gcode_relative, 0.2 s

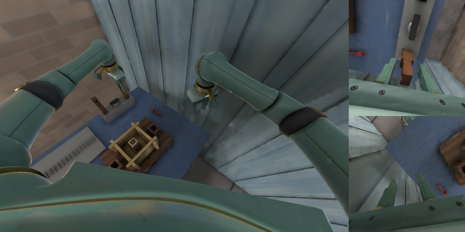R 443 -40 197, 0 0 -100, -57 82 0, 45. L 563 398 144, 0 0 -100, 51 86 -1, 48. Base. Camera 118 12 615, 54 9 -84, 17 -99 0

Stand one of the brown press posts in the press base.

T2 G91 G1 X-0.5 Y0.0 Z-19.1
